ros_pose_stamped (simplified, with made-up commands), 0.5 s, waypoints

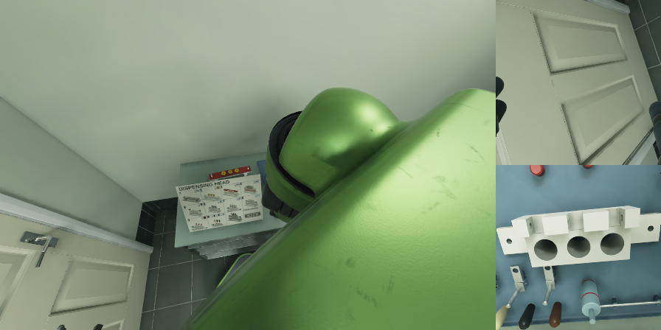R 139 -719 142, 0 0 -100, 63 77 0, 126, tips 0 -101 128, 12 102 129, -12 102 129. L 427 421 172, 68 18 -71, -68 -18 -71, 126, tips 0 75 145, 12 -74 147, -12 -74 147. Base. Head -52 55. Camera 76 -58 980, 35 -45 -82, -79 -61 0
right_pose: {position: {x: 0.1392, y: -0.7194, z: 0.1417}, orientation: {x: 0.337, y: 0.942, z: 0.000, w: 0.000}}
right_gripper: {position: 0.1261}
right_thumb: {thumb_x: 0.0000, thumb_y: -0.1008, thumb_z: 0.1283}
right_index: {index_x: 0.0115, index_y: 0.1021, index_z: 0.1289}
right_middle: {middle_x: -0.0115, middle_y: 0.1018, middle_z: 0.1291}
left_pose: {position: {x: 0.4269, y: 0.4209, z: 0.1725}, orientation: {x: -0.733, y: 0.562, z: -0.233, w: 0.304}}
left_gripper: {position: 0.1261}
left_thumb: {thumb_x: 0.0000, thumb_y: 0.0752, thumb_z: 0.1454}
left_index: {index_x: 0.0115, index_y: -0.0741, index_z: 0.1465}
left_middle: {middle_x: -0.0115, middle_y: -0.0741, middle_z: 0.1465}
base: {forward: 0.0000, left: 0.0000, turn_left: 0.000}
head: {pan: -0.909, tilt: 0.959}

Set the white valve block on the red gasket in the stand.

right_pose: {position: {x: 0.1406, y: -0.7191, z: 0.1206}, orientation: {x: 0.337, y: 0.942, z: 0.000, w: 0.000}}
right_thumb: {thumb_x: 0.0000, thumb_y: -0.0881, thumb_z: 0.1372}
right_index: {index_x: 0.0115, index_y: 0.0880, index_z: 0.1374}
right_middle: {middle_x: -0.0115, middle_y: 0.0874, middle_z: 0.1377}
left_pose: {position: {x: 0.4270, y: 0.4209, z: 0.1724}, orientation: {x: -0.733, y: 0.562, z: -0.233, w: 0.304}}
head: {pan: -0.907, tilt: 0.959}
